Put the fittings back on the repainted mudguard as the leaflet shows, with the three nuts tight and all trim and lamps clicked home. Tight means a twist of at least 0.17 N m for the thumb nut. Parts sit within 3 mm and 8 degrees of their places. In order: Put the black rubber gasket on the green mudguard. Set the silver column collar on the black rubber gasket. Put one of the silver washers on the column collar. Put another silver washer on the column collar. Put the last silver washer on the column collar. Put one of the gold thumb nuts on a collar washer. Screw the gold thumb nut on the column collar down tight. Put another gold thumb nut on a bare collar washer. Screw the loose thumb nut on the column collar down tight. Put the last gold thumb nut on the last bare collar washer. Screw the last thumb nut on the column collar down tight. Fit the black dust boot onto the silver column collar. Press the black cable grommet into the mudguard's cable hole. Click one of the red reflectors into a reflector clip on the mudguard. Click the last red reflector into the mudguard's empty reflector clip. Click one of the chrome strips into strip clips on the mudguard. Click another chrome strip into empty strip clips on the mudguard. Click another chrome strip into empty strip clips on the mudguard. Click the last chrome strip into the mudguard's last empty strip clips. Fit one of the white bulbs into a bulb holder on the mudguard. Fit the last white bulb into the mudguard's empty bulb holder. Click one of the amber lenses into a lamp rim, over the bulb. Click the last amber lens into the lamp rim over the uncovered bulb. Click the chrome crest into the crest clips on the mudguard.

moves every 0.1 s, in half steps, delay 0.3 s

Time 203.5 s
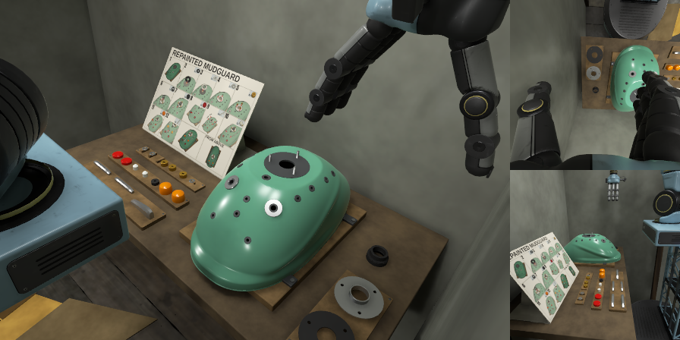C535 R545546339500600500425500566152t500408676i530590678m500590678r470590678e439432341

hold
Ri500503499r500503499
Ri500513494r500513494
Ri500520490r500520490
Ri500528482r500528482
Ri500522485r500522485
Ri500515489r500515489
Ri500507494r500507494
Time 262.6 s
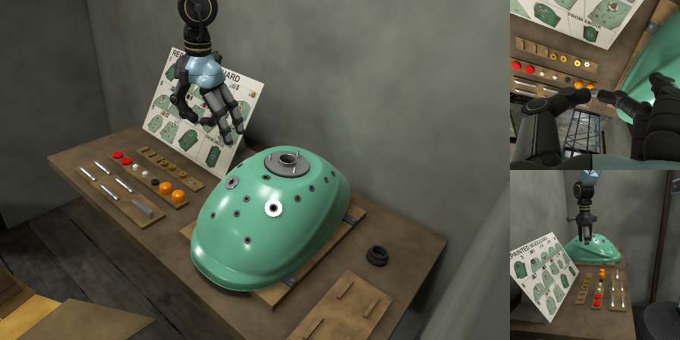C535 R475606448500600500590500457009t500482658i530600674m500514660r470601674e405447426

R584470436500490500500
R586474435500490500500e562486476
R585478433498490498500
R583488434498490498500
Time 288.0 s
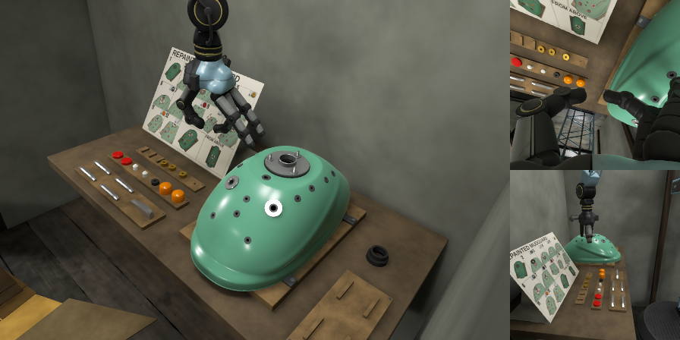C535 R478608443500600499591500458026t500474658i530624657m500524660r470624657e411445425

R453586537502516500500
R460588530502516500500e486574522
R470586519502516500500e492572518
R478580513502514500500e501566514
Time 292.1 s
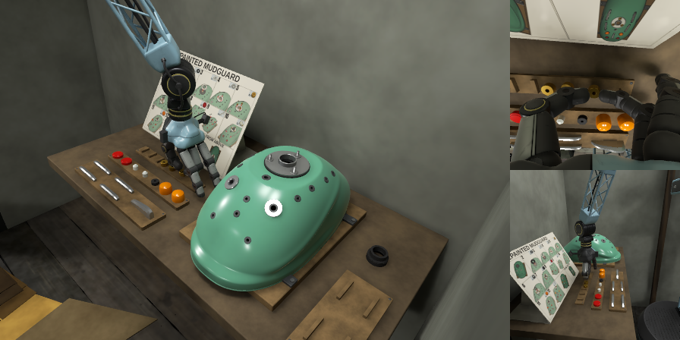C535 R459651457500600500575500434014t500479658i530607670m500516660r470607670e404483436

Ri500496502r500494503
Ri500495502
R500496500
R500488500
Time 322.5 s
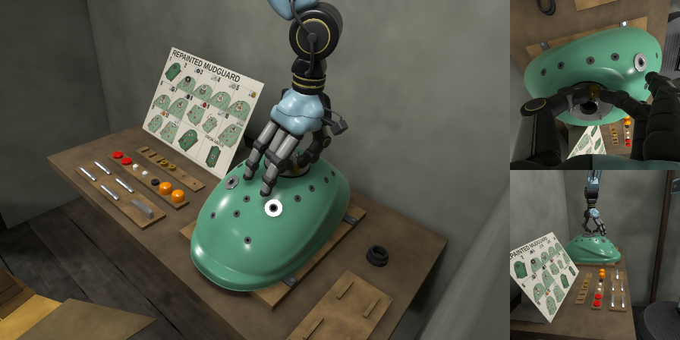C535 R529606404500600501417500444014t500480658i530595676m500517660r470596676e451452415

R498504500500490500500r500501500
R500504500500458500500t500499500
R500502500500428500500t500498500m500502500
R500500498500414502500t500497500m500503500
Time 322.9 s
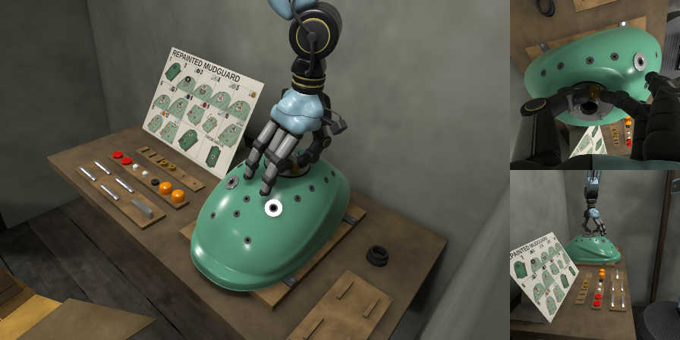C535 R529606404500600500416500445014t500480658i530595676m500516660r470595676e451452415

R502500498500412500500
R502498500500410500500e524478472
R498498500500408500500i500507497r500507497
R498500500500406500500t500501500i500514493r500513493
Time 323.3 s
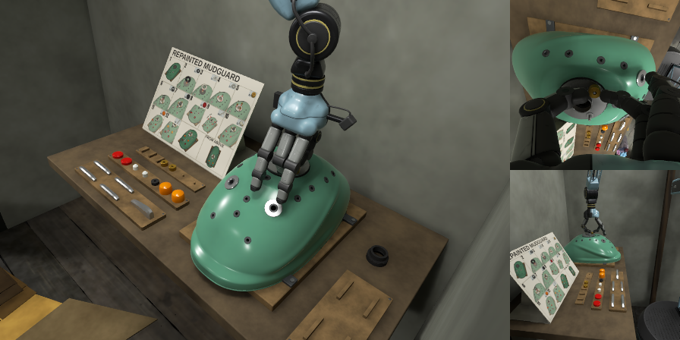C535 R529606404500600500450500414018t500478658i530595676m500518660r470596676e455448411

R500500500500404500500i500517491r500516491
R502500498500404500500i500516490r500516489
R500500500500402500500i500513490r500512491
R498502500500400502500i500511492r500510492
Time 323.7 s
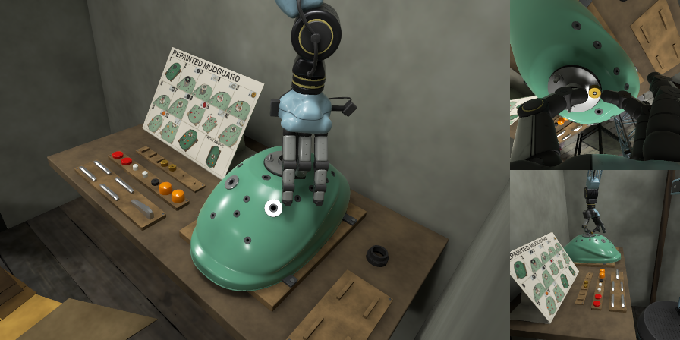C535 R530606404500600500518500402020t500476658i530601674m500520660r470602673e461443404

R500500500500398502500i500508494r500507494
R502500500500398500500i500505496r500505496
R502500500500398500500i500502498r500503497
R500500502500398500500i500501499r500502498
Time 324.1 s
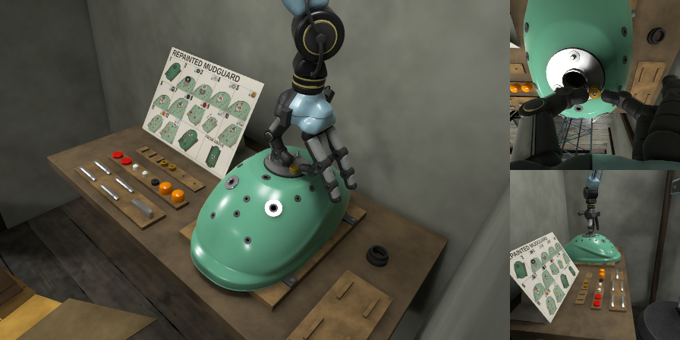C535 R530606404500600500581500441019t500478658i530618662m500520660r470618662e469439395

R500498502500398500500i500504496
R500498500500400500500
R498500500500400502500e528494463
R498500500500398502500i500503497r500501500
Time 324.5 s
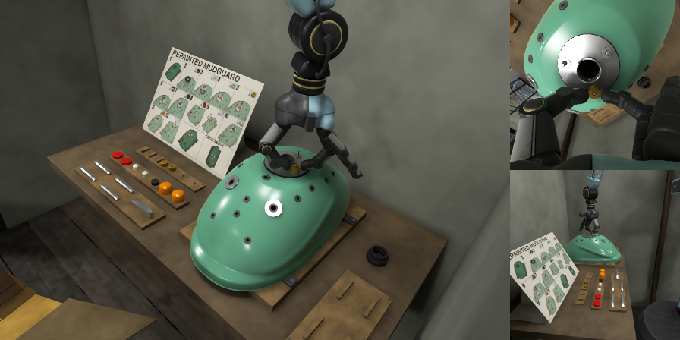C535 R530606404500600500599500516019t500478658i530621661m500520660r470623658e476436386

R498500500500398500500
R498500498500400500500
R498500498500400500500i500503497
R500500498500398502500
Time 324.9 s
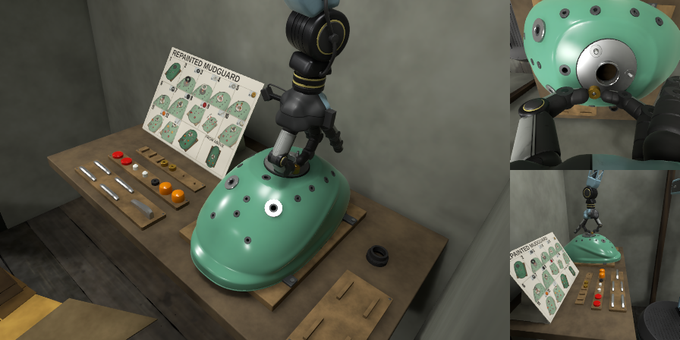C535 R530606404500600500558500581019t500478658i530621660m500520660r470624657e482435378

R500500498500398502500
R500500498500400500500i500503497
R498500500500400500500
R498500500500400500500i500503497
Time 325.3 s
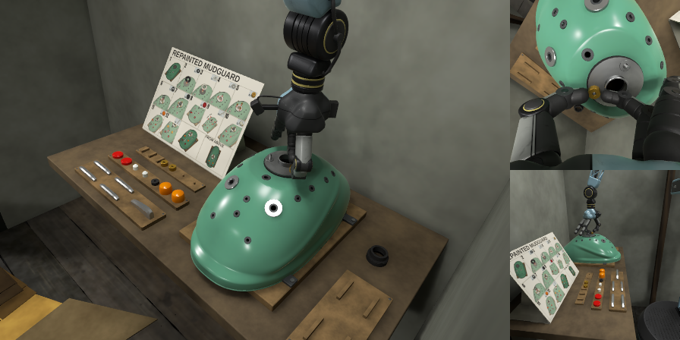C535 R529606404500600500484500599019t500478658i530620661m500520660r470625657e488435368

R500500498502398500500i500503497
R500500498500398502500i500506494
R500500500500400502500
R500500500500400500500e525516455
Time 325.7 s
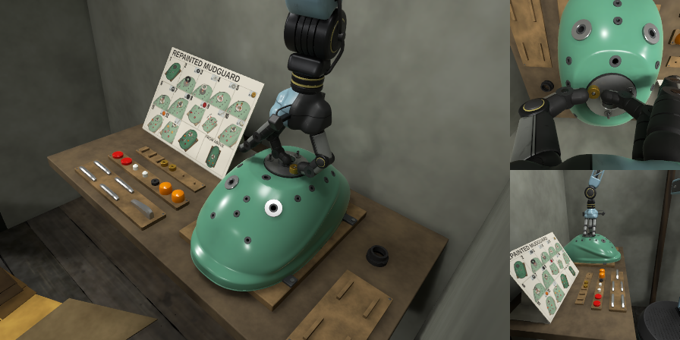C535 R529606404500600499419501558019t500478658i530618662m500520660r470625657e494436359

R500500498502400500500
R500500498502408500500t500501500m500499500
R502500498500444500500t500505500m500495500
R500500500500484500500
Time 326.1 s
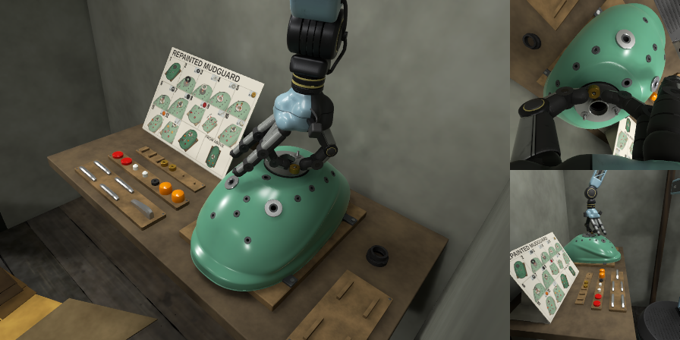C535 R529606404500600500401500484019t500478658i530619662m500520660r470625657e501439348

R498500500500504500500t500499500m500495500
R498500498500514500500t500502498i500505496m500496498r500499501
R498502500500544500500t500508495i500502498m500489493r500495504
R498502502500580500500t500514493i500497502m500483489r500493506
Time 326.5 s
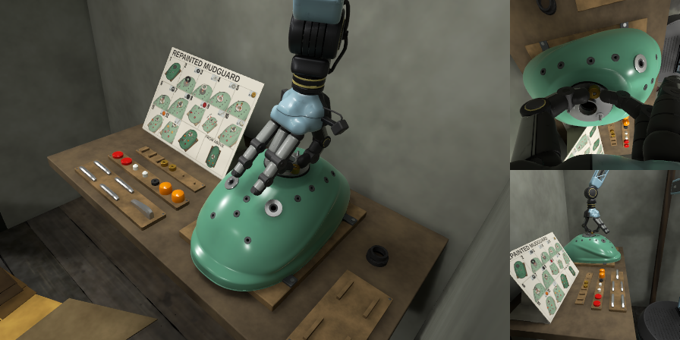C535 R529606404500600500418500443014t500480658i530619662m500517660r470625657e504442342

R498500502500598500500t500513493i500493505r500493506
R498500502500602500500t500514493i500493505m500481489r500492506
R498500502500604500500i500497502r500492506
R498500502500608500500i500499500m500482490r500492506
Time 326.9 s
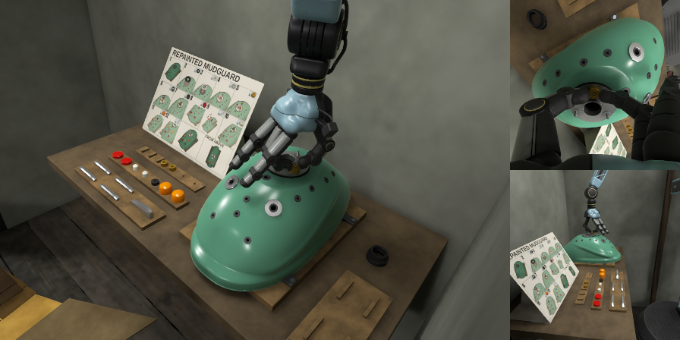C535 R529606404500600500404500473014t500479658i530618663m500516660r470621660e502440346

R500500502500608500500t500512494r500492505
R500500502500608500500m500483491r500492505
R500500502500608500500t500511494i500504497m500484491
R500500502500608500500r500494503e468496550
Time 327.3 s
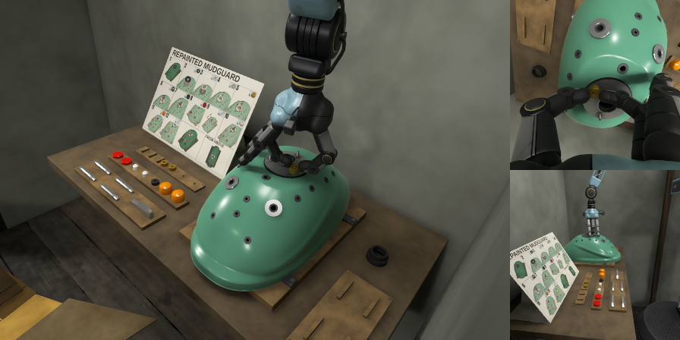C535 R529606404500600500414500551014t500479658i530606672m500516660r470612667e495436357

R502500502500608500500t500510495m500485492r500495503
R502500502500608500500m500486492r500495503
R502500500500606500500r500495502
R502500500500606500500r500498501
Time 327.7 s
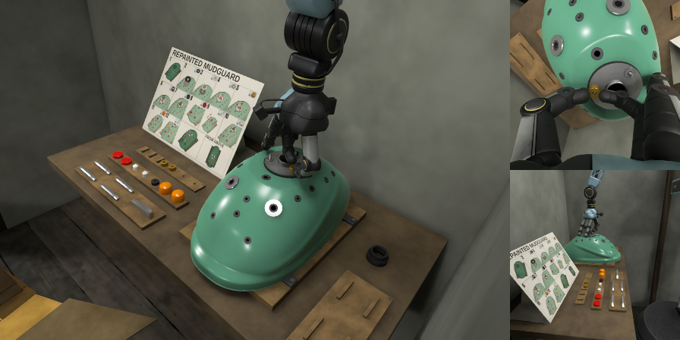C535 R529606404500600500480500598013t500480658i530602674m500516660r470604672e489435367

R502500500500608500500t500509495m500487493r500499500
R502500500500608500500r500497501
R502500498500608500500i500506496r500497501
R502500498498608498500
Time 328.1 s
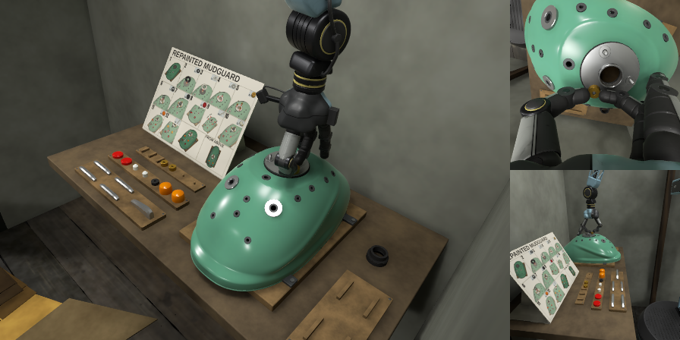C535 R530606404500600500559500581013t500480658i530602674m500516660r470598675e483434376

R502500498498606498500e460512556
R500500498500606500500
R500500498500606500500
R499500496498604500500
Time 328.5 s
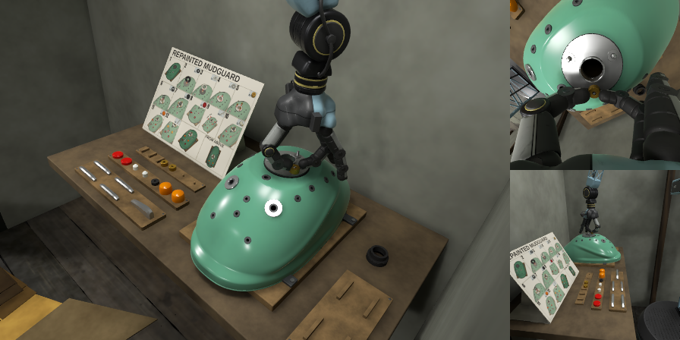C535 R530606404500600500599500511013t500480658i530602674m500516660r470596676e476436386

R497502497498602498500t500509495r500499500
R498502498500600498500m500488494
R498502498500598500500t500509496
R498502498498594500500m500489494
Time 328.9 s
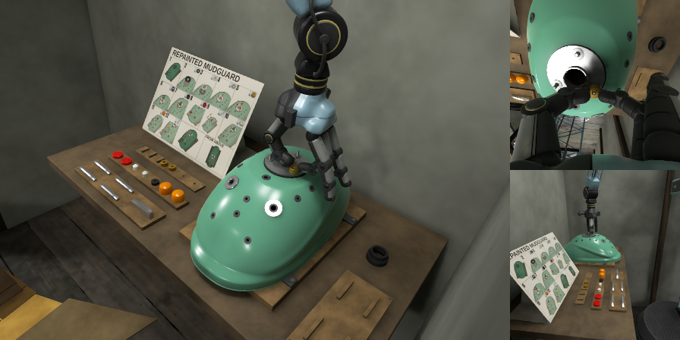C535 R530606404499600500576501435012t500480658i530603674m500515660r470595676e468439396

R498502498498592500500t500508496e462528541
R498502498500592500500m500489494
R498502498500592500500m500489495
R498502500498590500500m500490495
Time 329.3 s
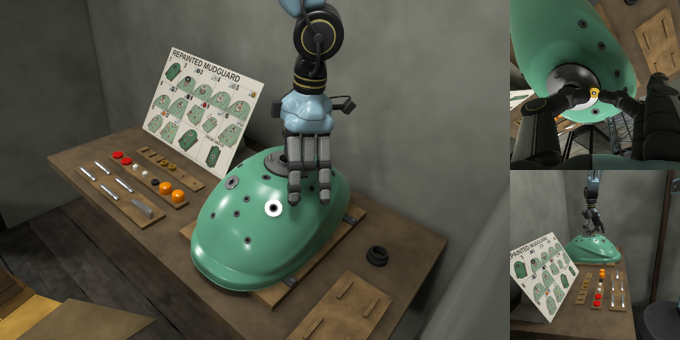C535 R530606404500600500511500401011t500481658i530603674m500515660r470594676e461443404

R498502500498588500500e460538542
R498502500500578500500t500507496
R498502498500546500500
hold
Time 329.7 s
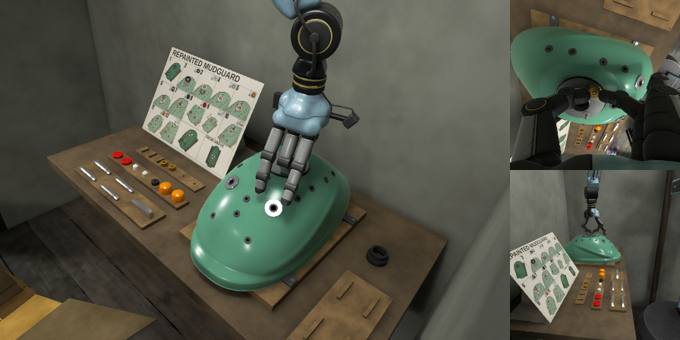C535 R529606404500600500444500417013t500480659i530603674m500516660r470594676e454449411

hold
R500502498
Rt500503498i500503499m500495497
Rt500499500i500501500m500499500
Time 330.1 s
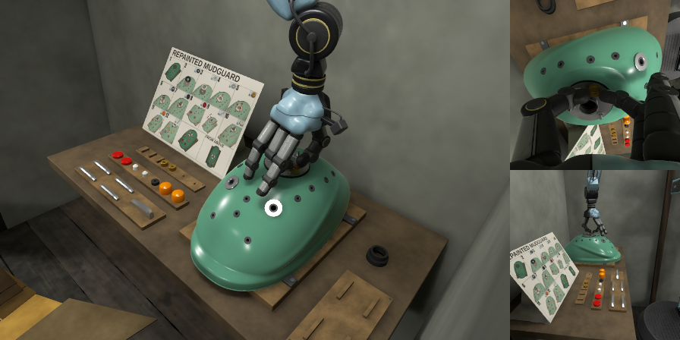C535 R529606404500600501417500444013t500480659i530603674m500516661r470594676e450453416

Rm500501500
Rt500499500
Rt500499500m500502500
Rt500498500i500503498m500503500r500504498
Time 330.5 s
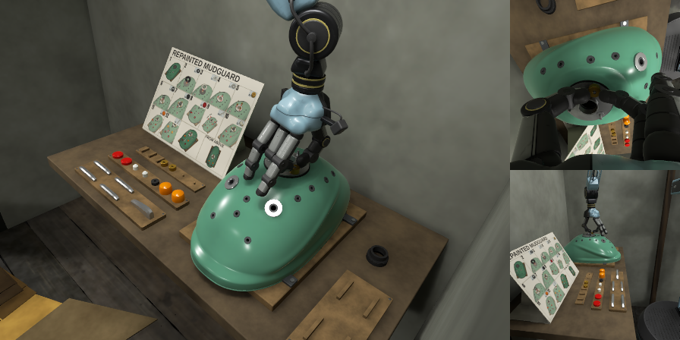C535 R529606404500600500418500443013t500480658i530604673m500516660r470594676e450453416

Rt500494500i500507495m500506500r500509496
Rt500493500i500512492m500507500r500519490
Rt500495500i500517488r500520488
Rr500517488
